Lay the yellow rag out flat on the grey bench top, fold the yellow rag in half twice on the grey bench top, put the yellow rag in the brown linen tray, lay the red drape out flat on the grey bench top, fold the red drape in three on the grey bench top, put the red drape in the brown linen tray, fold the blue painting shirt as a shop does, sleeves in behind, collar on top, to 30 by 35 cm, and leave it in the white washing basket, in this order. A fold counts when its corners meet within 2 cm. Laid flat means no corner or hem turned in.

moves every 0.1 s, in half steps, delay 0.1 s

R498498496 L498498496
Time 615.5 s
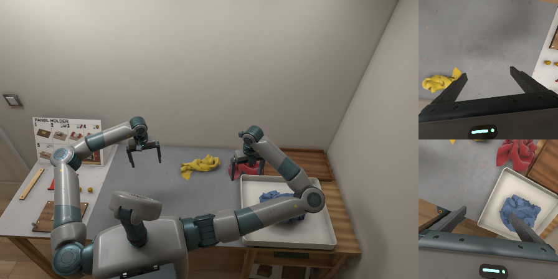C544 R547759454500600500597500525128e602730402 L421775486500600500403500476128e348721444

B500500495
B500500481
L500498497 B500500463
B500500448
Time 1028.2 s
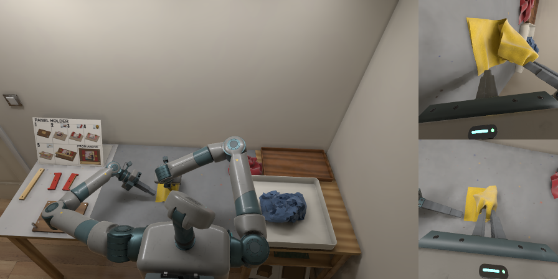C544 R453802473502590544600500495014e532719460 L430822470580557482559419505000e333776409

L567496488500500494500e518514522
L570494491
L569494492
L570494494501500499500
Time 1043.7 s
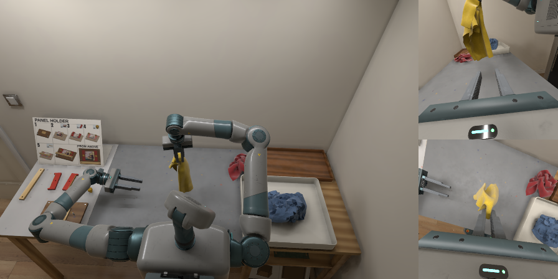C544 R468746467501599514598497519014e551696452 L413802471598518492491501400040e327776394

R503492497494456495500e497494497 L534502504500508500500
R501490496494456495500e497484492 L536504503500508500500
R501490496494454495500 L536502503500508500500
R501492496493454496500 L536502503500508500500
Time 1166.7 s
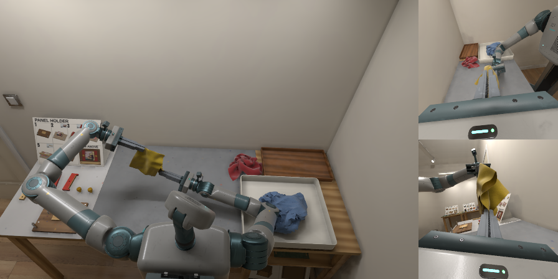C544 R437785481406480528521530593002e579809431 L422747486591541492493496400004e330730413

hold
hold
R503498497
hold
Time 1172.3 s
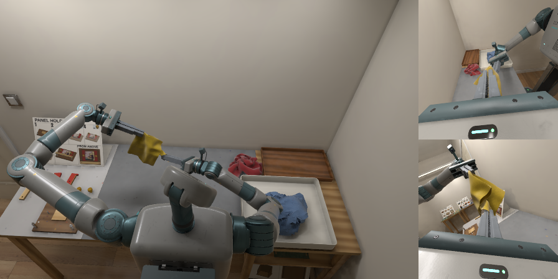C544 R447750478408510538537558573002e577785426 L425721485591541492493496400004e330701413

R539470490465508479500 L519514491
R538468488466506478500 L519516491500500497500
R538466488466506478500 L521516489
R535464488468506476500 L521516489500500497500
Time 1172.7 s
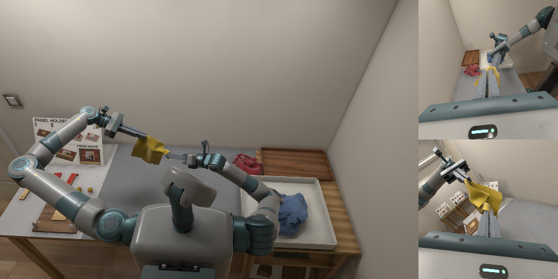C544 R452745476412529538547566559002e578776435 L428724484592539492493496400004e330703413

R533462490469504475500 L522516490500500497500
R532458489473504470500 L521518489500500497500
R531456487476502467500e485388567 L521520489500500497500
R528452485478502464500 L519520491500500497500
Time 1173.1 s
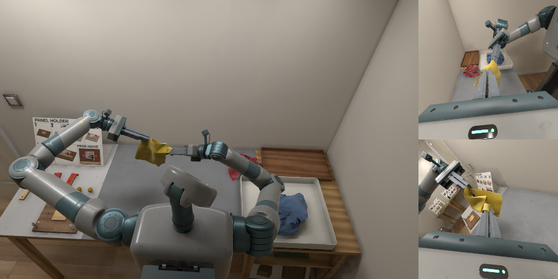C544 R457740475418545535557567548002e578764442 L431727483592538492493496400004e329704413

R520452483484500461500 L519522491500500497500
R519450485488498460500 L519522491501500496500
R519448485491494459500 L517520491501500496500
R519446485492492461500 L517520491
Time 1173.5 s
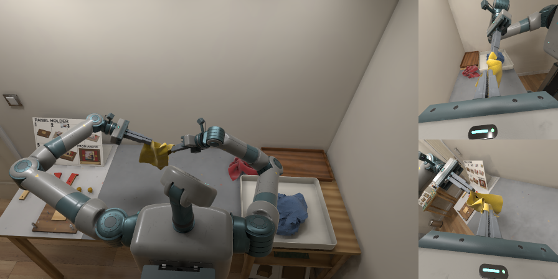C544 R460731473431566529571556542002e573739455 L434731482593536492493496400004e329706413

R518444486495488461500 L517520491498500496500
R515444484497486462500 L515520492
R512444484500484462500 L514520494498500496500
R508446483501480463500e461384513 L513520495501500496500e503510506
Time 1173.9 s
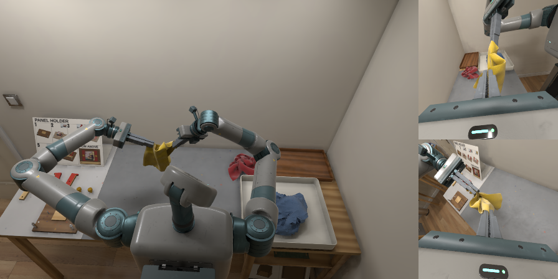C544 R462724471443579523578543545002e569724459 L436734481594534492493496400004e329708413

R506446484501478466500e468376506 L511518494
R506448484501476466500e477374498 L511518494500500497500
R508448485501476469500e481378491 L511514494500500497500
R508458488500480476500e483402490 L507514493
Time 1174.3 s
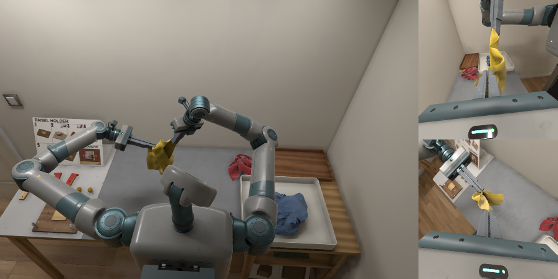C544 R463715469459590516578525557002e562699460 L438738481595532492493496400004e329709413

R504468493502486483500e488428489 L505508494
R501480496 L501504496
R501488496501496496500
R503494497
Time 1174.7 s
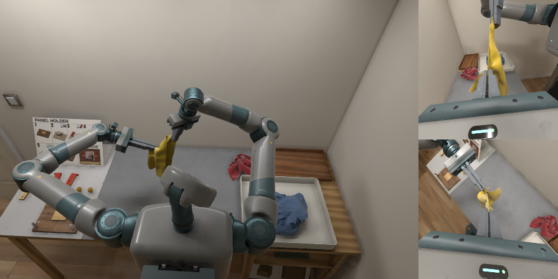C544 R463711468465593514576519562002e561690459 L438739480595531492493496400004e329710413

hold
hold
hold
hold
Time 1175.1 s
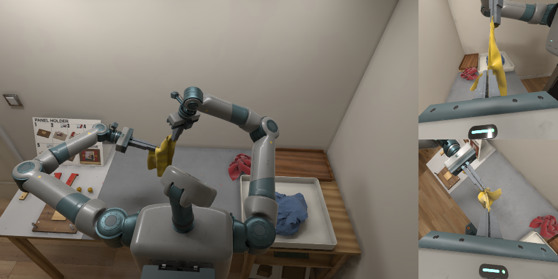C544 R463711469466593514576519562002e560690459 L438739480595531492493496400004e329710413

L503498497500500500540
L503498497500500500540
L503498497500500500540
L503498497501500501514
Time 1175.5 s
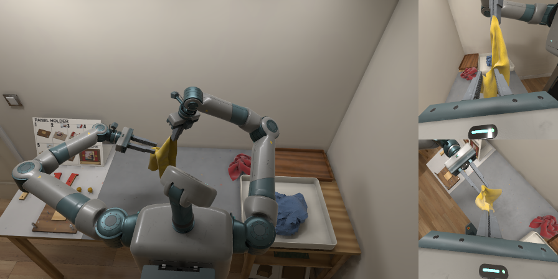C544 R463711468465593514576519562002e560690459 L438739480595531492493496400044e329710413

hold
hold
L503498497500500500500
hold
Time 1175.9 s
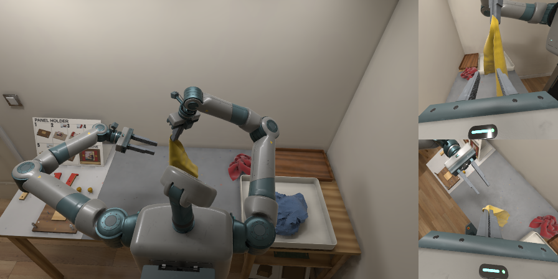C544 R463711468465593514576519562002e560690459 L438739480595531492493496400050e329710413

hold
hold
hold
L485496502501500499500
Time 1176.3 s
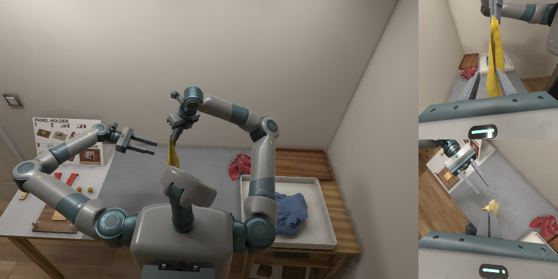C544 R463711468465593514576519562002e560690459 L438739480595531492493496400050e329710413

L462496506503502497500
L425500511503506494500
L400510515501510493500
L396530525501518493500
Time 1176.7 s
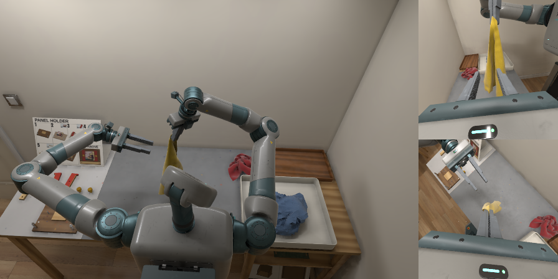C544 R463711468465593514576519562002e560690459 L428740482595529490490497401050e328712411

L410552537501526493500
L438580541501530493500e560538598
L464600543498532493500
L482612538497532494500
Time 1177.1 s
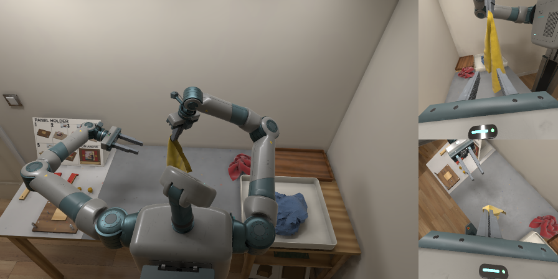C544 R463711469466593514576519562002e561689459 L415750489594524476476498403050e335717422

L493614531497532494500
L500594524496526496500
L504568517497518497500
L505538507499510499500
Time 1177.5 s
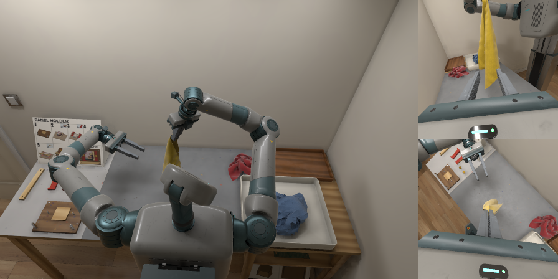C544 R463711469466593514576519562002e561689459 L414767494590521461461497408050e349727438

L504516501
hold
hold
hold
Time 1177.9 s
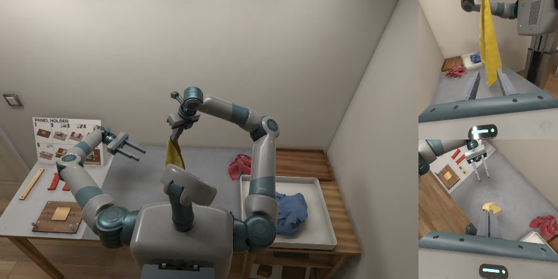C544 R463711468465593514576519562002e561689459 L414769494589520460459497409050e352729439

hold
hold
hold
hold
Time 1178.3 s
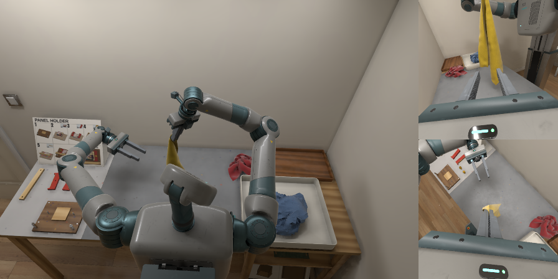C544 R463711469465593514576519562002e561689459 L414769495589520460459497409050e352729440

hold
hold
hold
hold
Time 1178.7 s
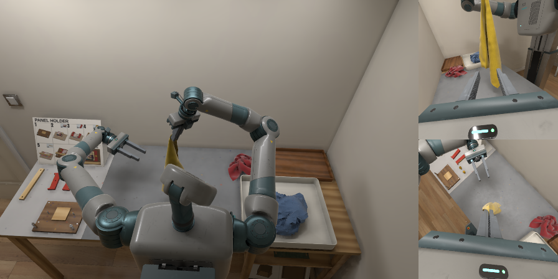C544 R463711468465593514576519562002e561689459 L414769495589520460459497409050e352729440

hold
hold
hold
hold
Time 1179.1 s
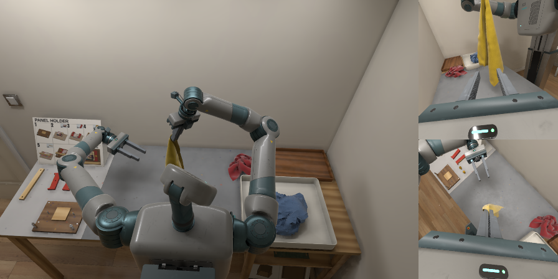C544 R463711468465593514576519562002e561689459 L414769495589520460459497409050e352729440

hold
hold
hold
hold
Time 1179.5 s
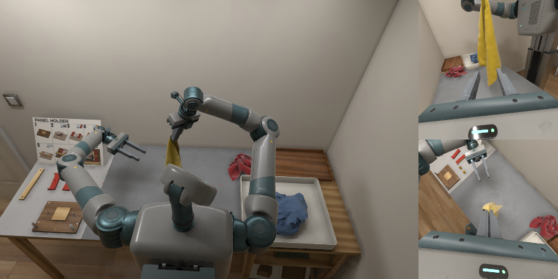C544 R463711468465593514576519562002e561689459 L414769495589520460459497409050e352729440

hold
hold
hold
hold
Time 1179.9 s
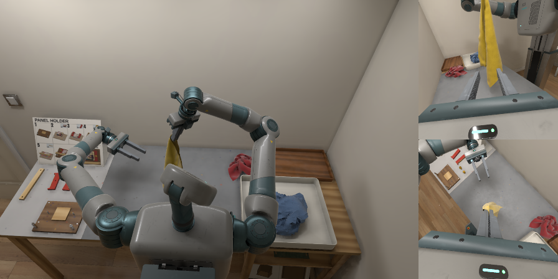C544 R463711468465593514576519562002e561689459 L414769495589520460459497409050e352729440

hold
hold
hold
hold
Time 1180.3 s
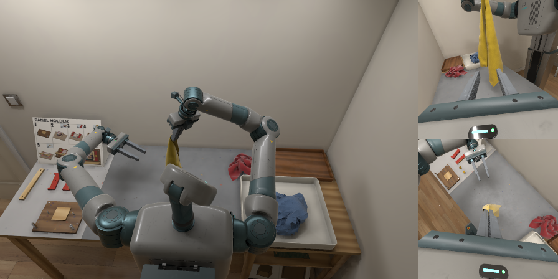C544 R463711468465593514576519562002e561689459 L414769495589520460459497409050e352729440

hold
hold
hold
hold
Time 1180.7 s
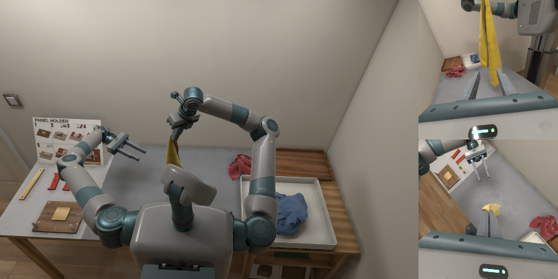C544 R463711468465593514576519562002e561689459 L414769495589520460459497409050e352729440

hold
hold
hold
hold
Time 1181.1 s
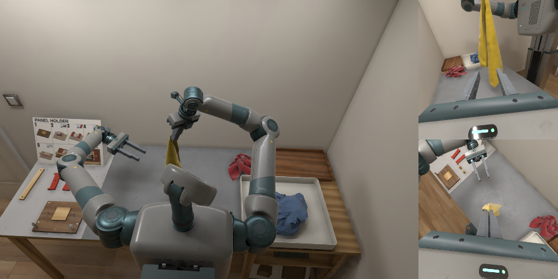C544 R463711468465593514576519562002e561689459 L414769495589520460459497409050e352729440

hold
hold
hold
hold
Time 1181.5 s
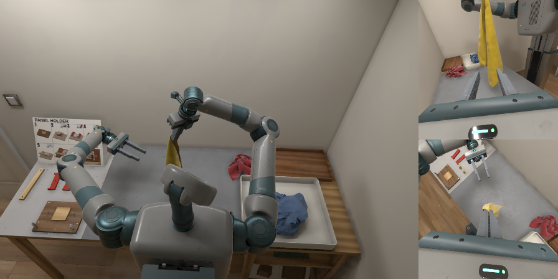C544 R463711468465593514576519562002e561689459 L414769495589520460459497409050e352729440

hold
hold
hold
hold
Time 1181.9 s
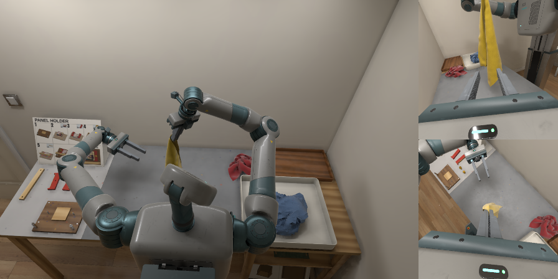C544 R463711468465593514576519562002e561689459 L414769495589520460459497409050e352729440

hold
hold
hold
hold
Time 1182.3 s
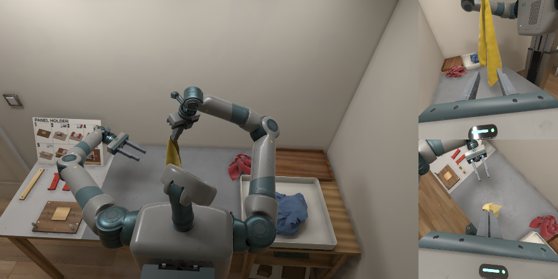C544 R463711468465593514576519562002e561689459 L414769495589520460459497409050e352729440

hold
hold
hold
hold
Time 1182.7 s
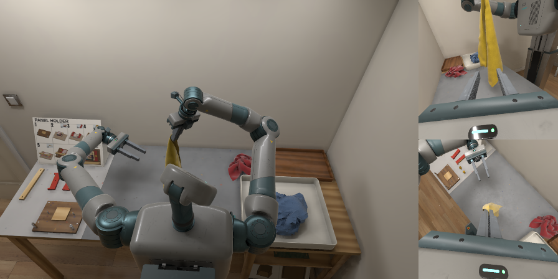C544 R463711468465593514576519562002e561689459 L414769495589520460459497409050e352729440

hold
hold
hold
hold
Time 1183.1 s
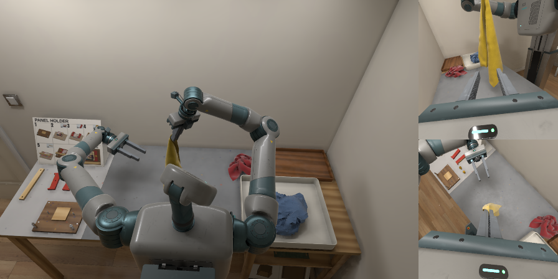C544 R463711468465593514576519562002e561689459 L414769495589520460459497409050e352729440

hold
hold
hold
hold
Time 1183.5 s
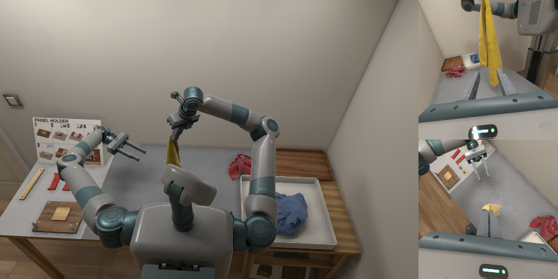C544 R463711468465593514576519562002e561689459 L414769495589520460459497409050e352729440

R503498500499506501500 L504498496500498500494
R504498504496512502500
R506498511492524503500 L504502493500494500500
R505498515487532505500 L502504491501490499500
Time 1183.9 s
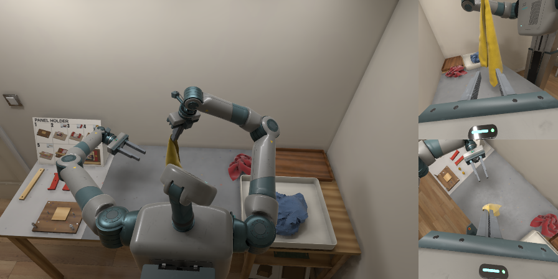C544 R463711469466593514580521557002e561689459 L414769494590520461460497408044e351729439

R505496518485540505500 L504506487501488499500
R502496518485542505500 L504506487501486499500
R504494520483544504500 L506508487501488499500
R504496520485544505500 L505508488501488499500
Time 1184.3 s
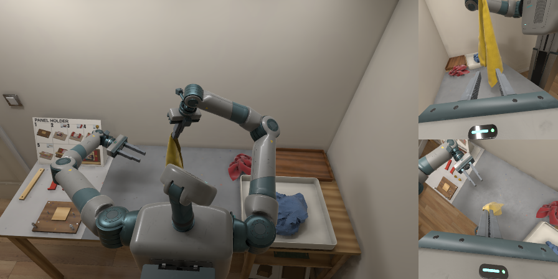C544 R464711473466593514590527535002e561688459 L415771493592520467467498406044e346729434

R507496520485544505500 L507508490501488499500
R507496520485544505500 L505508488501486499500
R505496518485544505500 L505508488501486499500
R505498518485544505500 L505508488501486499500
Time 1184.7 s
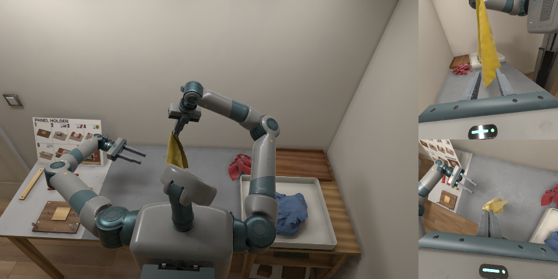C544 R464710477467594513594532509002e561687458 L415773491595519474474499404044e342730429

R504498517486544504500 L508508488501488499500
R505498518486544504500 L508508488501488499500
R505498518486544504500 L508508488501488499500
R504498520485544505500 L508508488500488500500
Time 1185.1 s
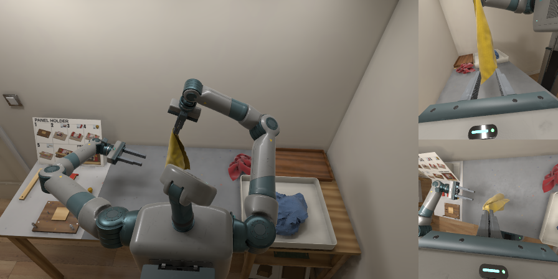C544 R464710479469594513593533487002e560686458 L416774490596518480480500402044e339730425

R504496520485544505500 L509506487500488500500
R505496518485544505500 L512506487500486500500
R505496518486544504500 L511504488501486499500
R505496515486544504500 L511504488501486499500
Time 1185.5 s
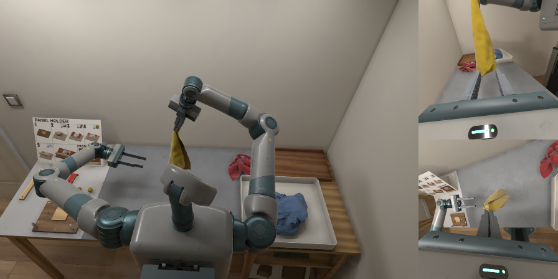C544 R465710483470594512585533458002e559685458 L418776488598518488488500401044e335730419

R504498517486544504500 L509504490500488500500
R505500518486544504500 L511506488500488500500
R505500518486544504500 L511506491500488500500
R505500518486544504500 L511506491500486500500
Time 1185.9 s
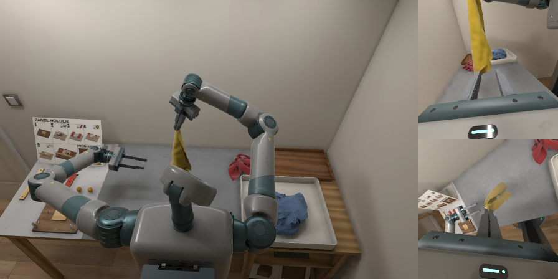C544 R465710487471595512571530436002e558684458 L419777487598518495495500400044e332730415

R504498517486544504500 L514504491500486500500
R504498517486544504500 L515502489500486500500
R504498517487544505500 L518502489500488500500
R505498518487544505500 L518502489500488500500
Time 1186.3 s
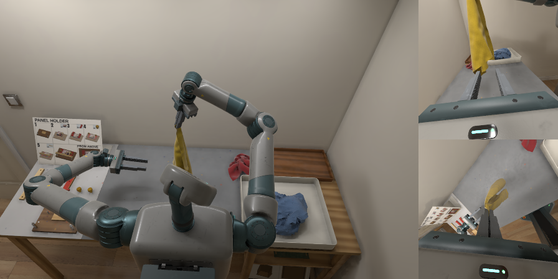C544 R465710490472595511552525418002e557683458 L421778486598518502502500400044e330730410

R505498518489546503500 L518502489500486500500
R504496520487546502500 L518500489501486499500
R505496518487544502500 L521500489501486499500
R505498518487544505500 L522502490501486499500
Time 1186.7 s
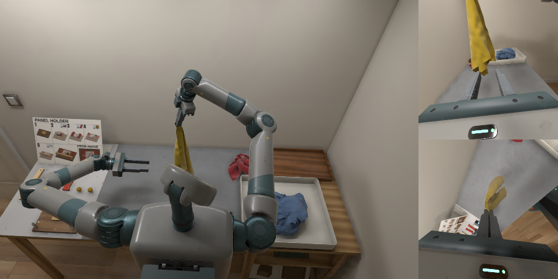C544 R466710494474596511529519406002e555682458 L424778484598517510510500400044e328730406

R505498518487544505500 L525504490500486500500
R504498520487546505500 L527504492500488500500
R505496518487546502500 L528504490500488500500e497500492
R505496515487546502500 L526504489501486499500
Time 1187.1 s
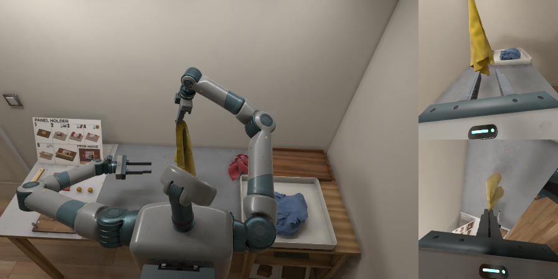C544 R466710497474596510504512401002e554681458 L428779483597517517517500401044e327730404

R505496515489544503500 L526504489501486499500
R505496515489544503500 L526502489501486499500
R505498518489544503500 L529502492500486497500
R505498518489546503500 L531502493500486497500
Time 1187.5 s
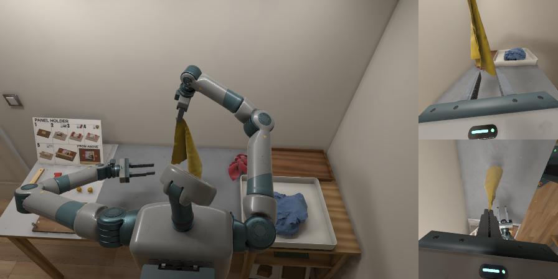C544 R467710500475596510480505402002e553680458 L432780482596516525525500403044e326731401

R504500520489546503500 L531502493500486500500
R505498518489546503500 L531500493500486500500
R505498518490544502500 L531500490501486499500
R506496517490544502500 L529500489501486499500
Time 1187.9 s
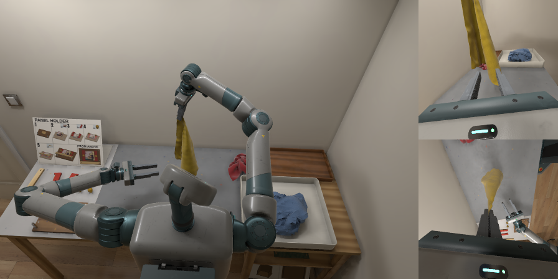C544 R467710504476597510455498411002e551679457 L437781481594515532532500405044e325733400

R505498513492536500500 L526500489501488499500
R505500507493526502500 L521500492
R503500503 L513500495500494500500
R504498501499508501500
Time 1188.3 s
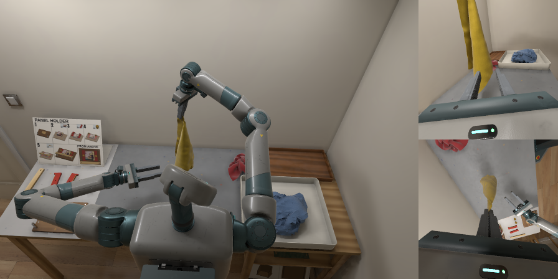C544 R467710506477597510441494419002e549678457 L440781480592514537538500407044e326736398

hold
L503498497500500500500
R503498497500500500500
hold
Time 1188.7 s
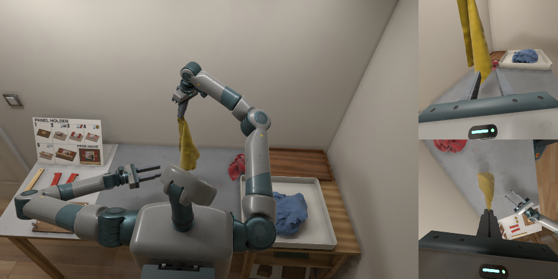C544 R468710506477597510440494420002e550678457 L440781480591514538538500408044e325736398

hold
hold
hold
hold
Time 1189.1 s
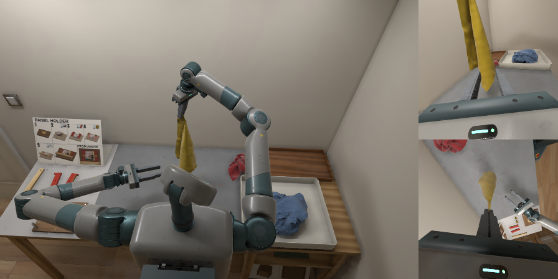C544 R468710506477597509440494420002e549678457 L440781480592514538538500408044e325736398

hold
hold
hold
hold
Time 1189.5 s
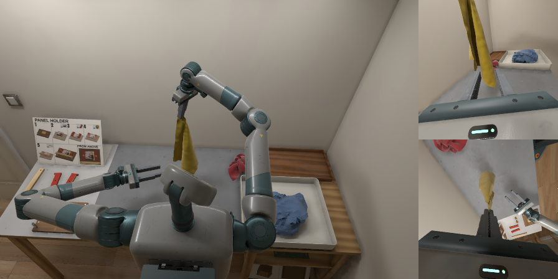C544 R468710506477597509440494420002e549678457 L440781480592514538538500408044e325736398

hold
hold
hold
hold
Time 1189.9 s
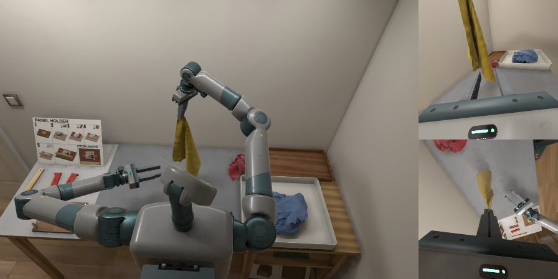C544 R468710506477597509440494420002e549678457 L440781480592514538538500408044e325736398

hold
hold
hold
hold
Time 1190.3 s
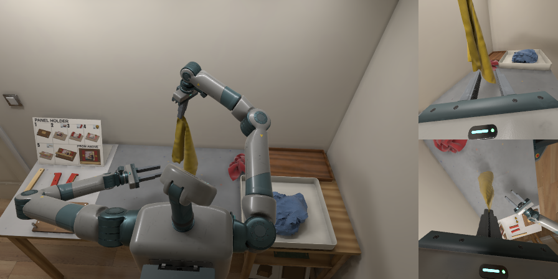C544 R468710506477597509440494420002e549678457 L440781480592514538538500408044e325736398

hold
hold
hold
hold
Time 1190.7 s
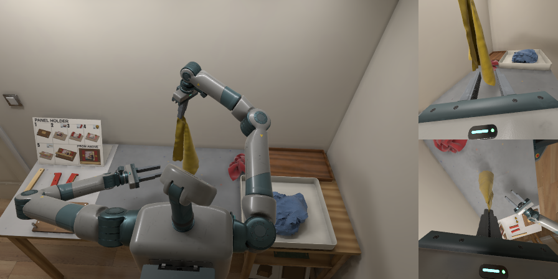C544 R468710506477597509440494420002e549678457 L440781480592514538538500408044e325736398

hold
hold
hold
hold
